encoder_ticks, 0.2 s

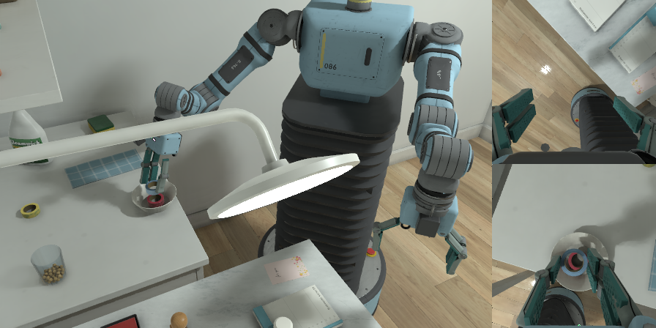R joints 24 39 103 31 -107 -147, 437 -414 832, 30 -16 -94, -48 -88 -1, 43. L joints 70 0 45 0 -115 0, 552 212 902, 0 0 -100, 0 -100 0, 120. Torso joints 263. Camera 1160 95 1507, -76 -27 -59, -33 94 0
2316,2487,3225,2396,828,377,43,2841,2048,2563,2049,738,2048,120,263

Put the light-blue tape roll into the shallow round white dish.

2299,2510,3225,2418,845,384,34,2841,2048,2562,2048,740,2048,120,263
